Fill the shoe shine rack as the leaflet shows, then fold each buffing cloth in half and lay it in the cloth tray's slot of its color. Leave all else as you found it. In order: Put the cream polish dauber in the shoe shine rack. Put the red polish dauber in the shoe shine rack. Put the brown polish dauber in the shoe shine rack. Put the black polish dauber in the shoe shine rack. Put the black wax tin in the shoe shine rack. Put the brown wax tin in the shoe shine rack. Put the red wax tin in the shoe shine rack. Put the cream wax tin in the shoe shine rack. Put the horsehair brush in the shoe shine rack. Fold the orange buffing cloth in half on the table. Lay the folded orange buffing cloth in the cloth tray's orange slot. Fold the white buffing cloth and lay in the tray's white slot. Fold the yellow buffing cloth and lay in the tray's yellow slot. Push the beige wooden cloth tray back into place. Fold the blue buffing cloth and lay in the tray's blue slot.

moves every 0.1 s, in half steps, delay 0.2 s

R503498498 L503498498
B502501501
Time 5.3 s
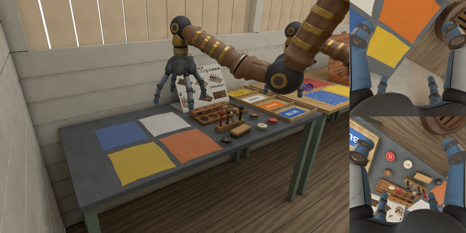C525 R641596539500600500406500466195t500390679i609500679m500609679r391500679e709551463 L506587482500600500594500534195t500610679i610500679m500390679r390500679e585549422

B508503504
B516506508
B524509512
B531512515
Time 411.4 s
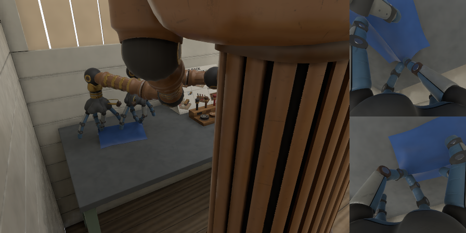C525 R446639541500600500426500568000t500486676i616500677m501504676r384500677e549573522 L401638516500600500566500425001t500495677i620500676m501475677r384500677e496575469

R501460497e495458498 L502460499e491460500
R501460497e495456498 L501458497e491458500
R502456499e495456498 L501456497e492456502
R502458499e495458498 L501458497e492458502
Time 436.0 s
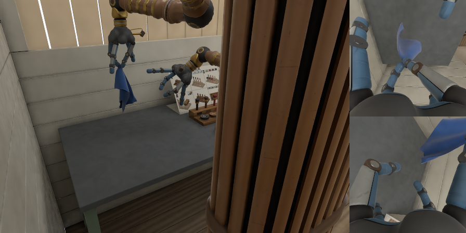C525 R481602543422560484468483593056t500462679i646500657m500537679r354500658e605561475 L433562534496600503595505470001t500495677i620500676m501475676r384500677e521503470

R472520483490508519500 L489498488501518502500
R472520483490508519500 L488498486500518500500
R473518485490510519500 L485498485500518500500
R471518484490510519500 L486498487501518502500
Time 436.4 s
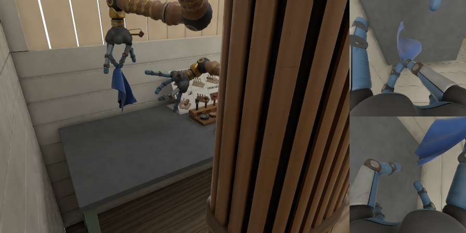C525 R475606540413546485476487596056t500462679i646500657m500537679r354500658e600563469 L431562532496600504590505457001t500495677i620500676m501475676r384500677e519505470

R468514484490508519500 L488498486501518502500e492502502
R467512486490508519500 L489498485500520500500
R465510487490508519500 L489498488500520500500
R465508487490508519500 L486498487501518502500
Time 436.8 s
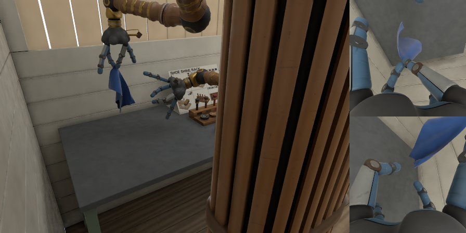C525 R469609538407534487483491598056t500462679i646500657m500537679r354500658e597564466 L429562530496600505584506446001t500495677i620500676m500475676r384500677e518507469

R466506489492508518500 L485498485501518502500
R469506490492508518500 L488498486500516500500
R473504492493508516500 L490500487500514500500
R478502494492506511500 L492500490500512500500
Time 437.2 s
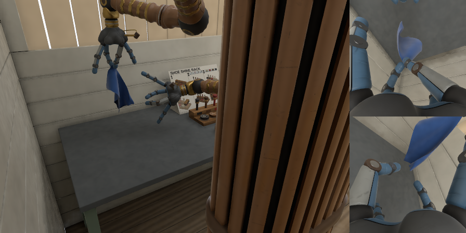C525 R461610537402519490489496599056t500462679i646500657m500537679r354500658e593564467 L426562528496600506575507435001t500495677i620500676m500475676r384500677e516509469

R485502494495504507500 L493498492500508500500
R493500495498504505500 L497498495
R498498497
hold
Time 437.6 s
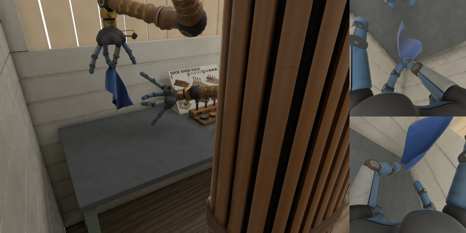C525 R457611536401512493493500600056t500462679i646500657m500537679r354500658e591564467 L425562527496600506571507430001t500495677i620500676m500475676r384500677e515510468

hold
hold
hold
hold
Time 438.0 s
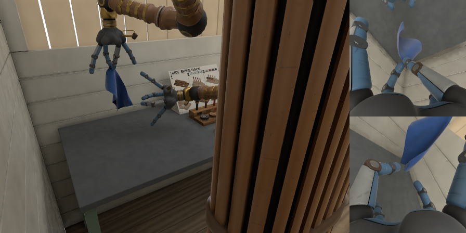C525 R457611536401512493493500600056t500462679i646500657m500537679r354500658e591564467 L425562527496600506571507430001t500495677i620500676m500475676r384500677e515510468

hold
L500498496502502499500
hold
hold
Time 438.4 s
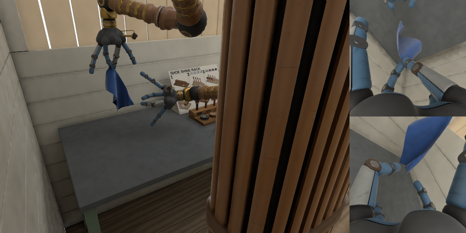C525 R457611536401512493493500600056t500462679i646500657m500537679r354500658e591564467 L425562527496600506571507430001t500495677i620500676m500475676r384500677e515510468

hold
hold
hold
hold
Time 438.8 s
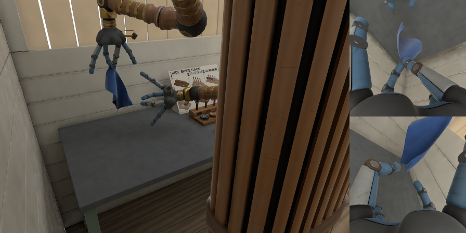C525 R457611536401512493493500600056t500462679i646500657m500537679r354500658e591564467 L425562527497600507571507430001t500495677i620500676m500475676r384500677e515510468

hold
hold
hold
hold
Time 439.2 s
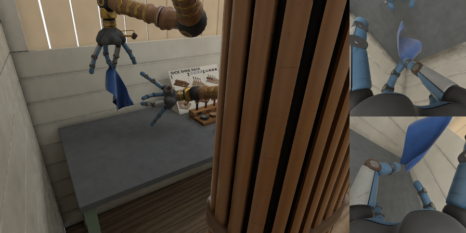C525 R457611536401512493493500600056t500462679i646500657m500537679r354500658e591564467 L425562527497600506571507430001t500495677i620500676m500475676r384500677e515510468

hold
hold
hold
hold
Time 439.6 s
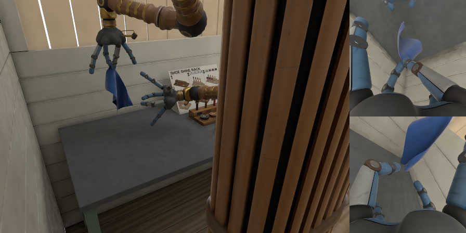C525 R457611536401512493493500600056t500462679i646500657m500537679r354500658e591564467 L425562527497600506571507430001t500495677i620500676m500475676r384500677e515510468

hold
hold
hold
hold
